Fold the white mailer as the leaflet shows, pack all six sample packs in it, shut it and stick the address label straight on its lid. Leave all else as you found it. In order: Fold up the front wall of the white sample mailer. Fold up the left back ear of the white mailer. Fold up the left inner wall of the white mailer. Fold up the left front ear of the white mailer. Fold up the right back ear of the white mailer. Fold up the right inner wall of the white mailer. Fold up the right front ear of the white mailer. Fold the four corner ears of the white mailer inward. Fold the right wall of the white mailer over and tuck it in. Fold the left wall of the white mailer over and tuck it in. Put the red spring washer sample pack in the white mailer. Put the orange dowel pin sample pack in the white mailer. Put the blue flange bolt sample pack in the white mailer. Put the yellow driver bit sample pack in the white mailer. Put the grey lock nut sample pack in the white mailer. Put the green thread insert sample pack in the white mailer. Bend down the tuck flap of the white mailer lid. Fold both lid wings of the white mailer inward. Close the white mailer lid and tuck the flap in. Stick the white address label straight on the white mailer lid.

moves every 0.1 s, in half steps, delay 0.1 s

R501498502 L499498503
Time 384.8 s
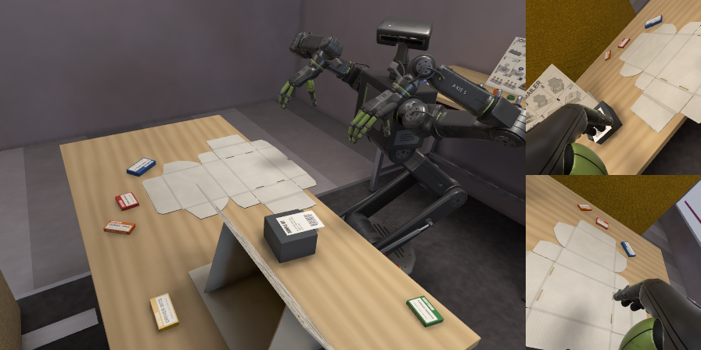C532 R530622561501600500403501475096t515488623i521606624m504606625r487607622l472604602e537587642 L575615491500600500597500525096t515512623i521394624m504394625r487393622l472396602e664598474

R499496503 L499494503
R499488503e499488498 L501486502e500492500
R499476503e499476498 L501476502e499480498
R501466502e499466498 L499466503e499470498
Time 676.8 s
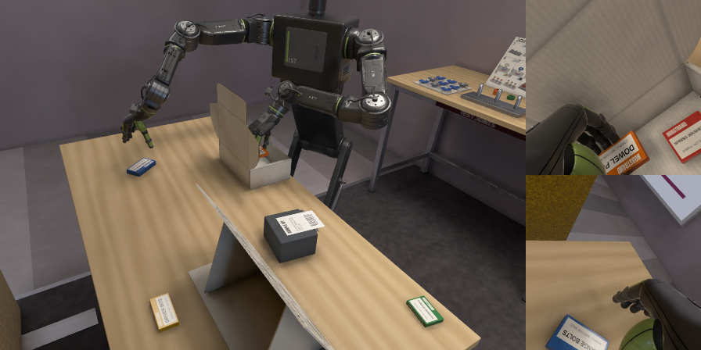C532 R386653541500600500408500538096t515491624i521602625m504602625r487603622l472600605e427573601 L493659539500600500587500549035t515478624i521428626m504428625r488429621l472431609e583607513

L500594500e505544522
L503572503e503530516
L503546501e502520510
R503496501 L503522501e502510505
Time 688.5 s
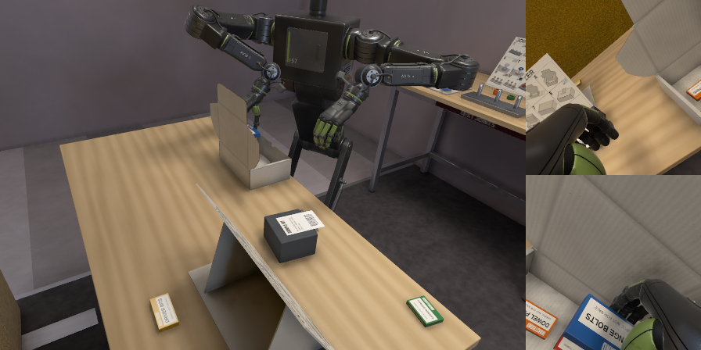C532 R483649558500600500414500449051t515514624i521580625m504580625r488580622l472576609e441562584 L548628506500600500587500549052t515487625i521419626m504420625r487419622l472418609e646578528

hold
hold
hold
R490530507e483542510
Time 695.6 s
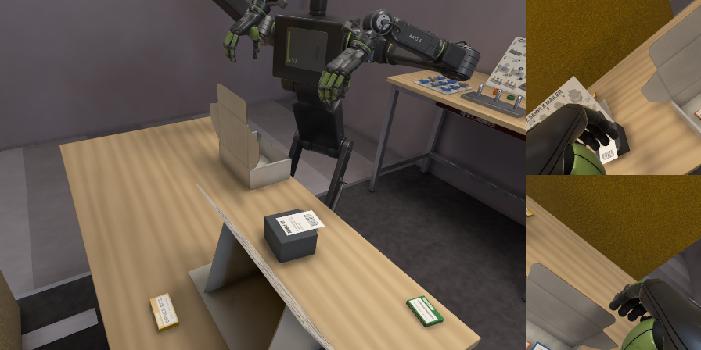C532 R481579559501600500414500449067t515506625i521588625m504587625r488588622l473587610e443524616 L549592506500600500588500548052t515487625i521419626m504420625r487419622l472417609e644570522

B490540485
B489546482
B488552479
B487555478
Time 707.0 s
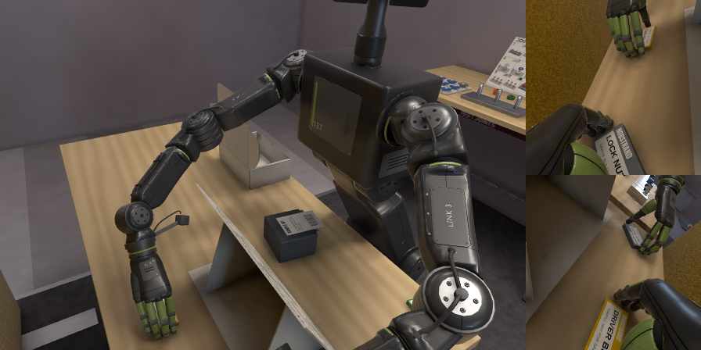C532 R444678384500600500547500412096t515488623i521606624m504606625r488606622l472603603e459604469 L481677325504599510592500461096t515511624i521396625m504396625r487395621l472397603e566605335

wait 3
Rt500504501i500498501m500497500r500498500l500498501 Lt500497501i500502501m500502500r500504500l500502501
Rt500517501i500488501m500488500r500488500l500490505 Lt500487501i500512501m500512500r500513500l500509504
Rm500488500l500490505 Lt500487501m500512500r500513500l500508504
Rt500509501i500488500m500488500r500489500l500495502 Lt500490499i500510499m500512500r500512500
Ri499498501m500499500r500497500l501500500 Lt500498501i500498500m500499500r500501500l500502501
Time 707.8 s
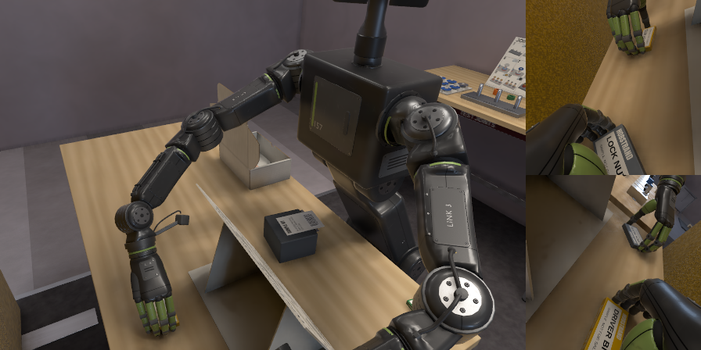C532 R444678384500600500547500412086t516498624i521599625m504599625r488596622l472594608e459604469 L481677325504599510592500461082t516503624i521406626m504406625r487406621l472404607e566605335

Rt500514501i499494502m500497500r500500499l500502499 Lt499488502i500500501m500499500
Rt500525501i499492502m500497500r500502499 Lt499479502i500505501m500501500
Ri500489502m500494501r500501500 Li500508501m500504500r501504501
Ri500486502m500491501r500498500l499501500 Lt500481501i500510501m500507500l500501501
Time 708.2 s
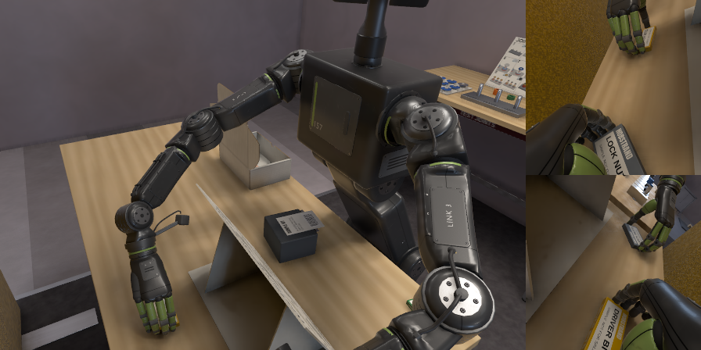C532 R444678384500600500547500412085t515499624i521599625m504599625r487595621l473593608e459604469 L481677325504599510592500461081t516500625i521404626m504404625r487405621l472406607e566605335

hold
Lr500504500
Rm500491500
R502482504 L501482502t499481500e496488495
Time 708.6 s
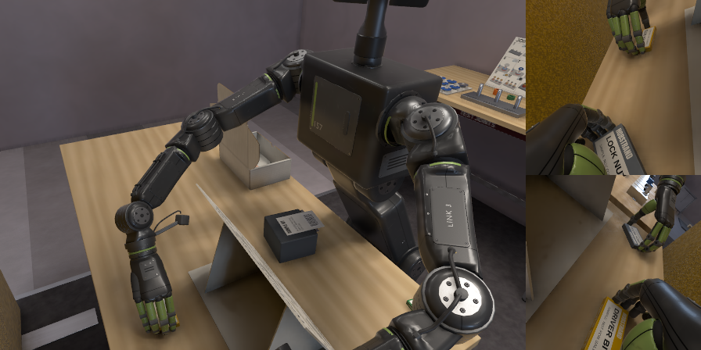C532 R444678384500600500547500412085t515499624i521599625m504599625r487593621l472593608e459604469 L481677325504599510592500461080t516500625i521405626m504405625r487405621l473409609e566605335

R501460506 L500458500e502476490
R493438514 L495436480
R483426525e470458531 L494428454
R473418537e469452538 L493418442
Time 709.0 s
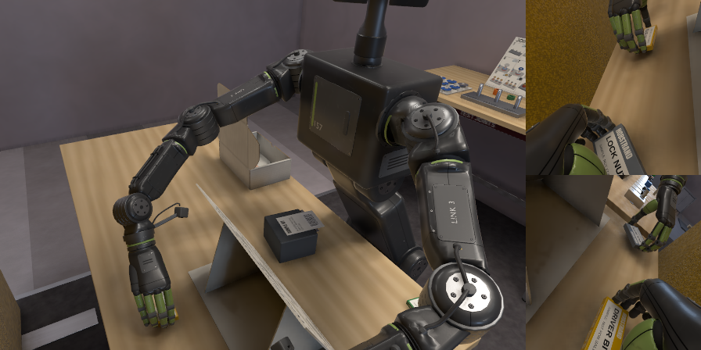C532 R443669386500600500547500412085t515499624i521599625m504599625r487593621l472593608e453598475 L480668322504599510592500461080t516500625i521405626m504405625r487405621l473409609e566599333

R465412544e472454544 L494410443498500501500
R469408547499506498500e473452552 L499400463493500503500
R476408548500516500500 L507394486489500505500
R481404550500522500500 L511386499487500506500
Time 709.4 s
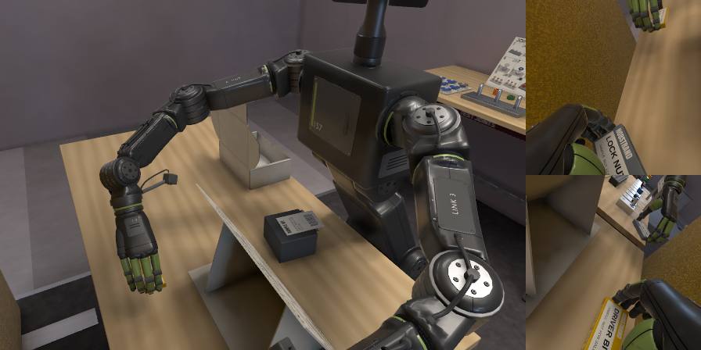C532 R436651395500600500544500410085t515499624i521599625m504599625r487593621l472593608e447587488 L479649311503600507592500461080t516500625i521405626m504405625r487405621l473409608e566591330

R485404549499524498500 L512386508489498505500
R485404549499524498500e489444558 L511386510493496503500e519452489
R485404549502526499500 L508386512496496502500
R488404547502526499500 L506386513500494500500
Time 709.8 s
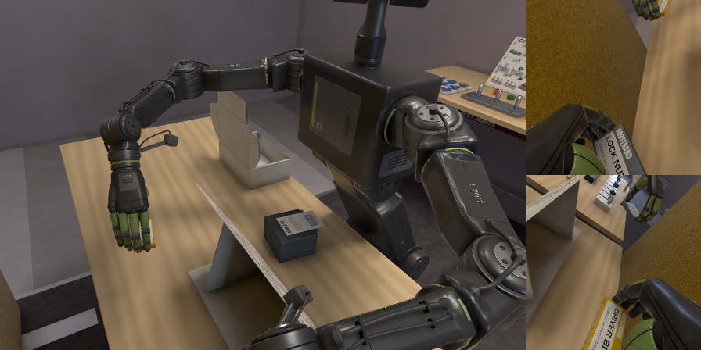C532 R432630405500600499527499404085t515499624i521599625m504599625r487593621l472593608e444575502 L481625311499600500593500463080t516500625i521405626m504405625r487405621l473409608e573581328

R496406548500526500500 L507388515502494499500
R509412549499530498500e507444554 L509390520502494499500
R522418549499538498500e511442554 L511392528500492500500
R539426548500544500500 L519412551500486504500
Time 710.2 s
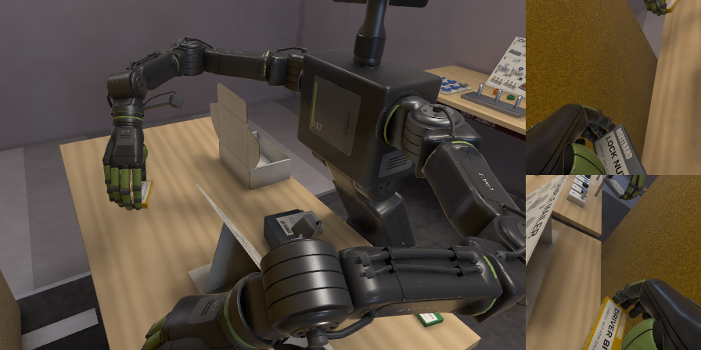C532 R431613413500600500508500400085t515499624i521599625m504599625r487593621l472593608e445566512 L482604314500600500594500467080t516500625i521405626m504405625r487405621l473409608e573575328

R552432547500546500500 L529440577501480513500
R558436546501546497500 L535470596502478519500
R558438546501546497500 L538492603505478520500
R557438544501548497500 L538502608505478520500
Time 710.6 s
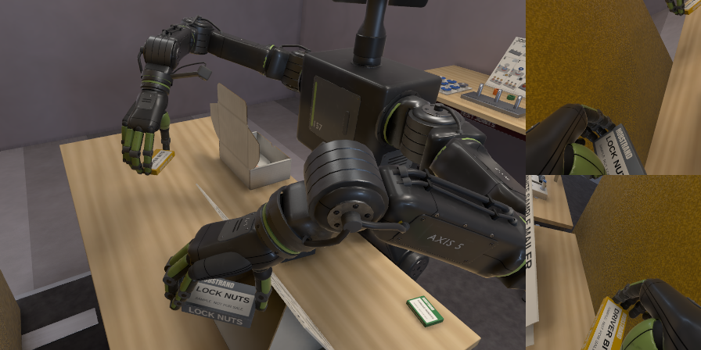C532 R441598423499600500475499403085t515499624i521599625m504599625r487593621l472593608e450555524 L487591328491600500598509480080t515500625i521405626m504405625r487405621l473409608e585573328

R557438542501548497500 L535504610505478520500
R549444539499542498500e523452512 L530502594505482515500
R539456533500534500500 L523500571505486511500
R524472520502520499500 L513500543503492507500
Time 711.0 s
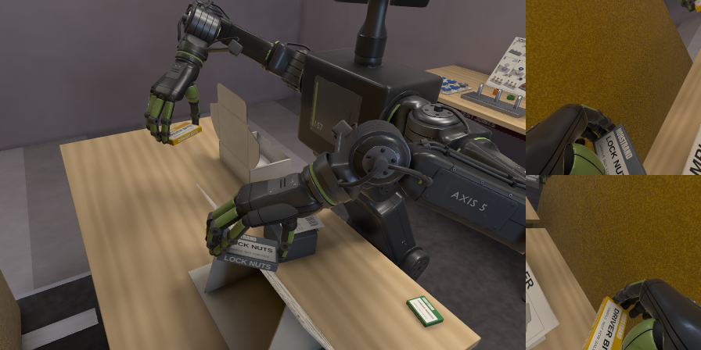C532 R454584433499600499441499419085t515499624i521599625m504599625r487593621l472593608e456543529 L495591351476597500597524497080t515500625i521405626m504405625r487405621l473409608e601573331

R510488508502508499500 L506500517
hold
hold
hold
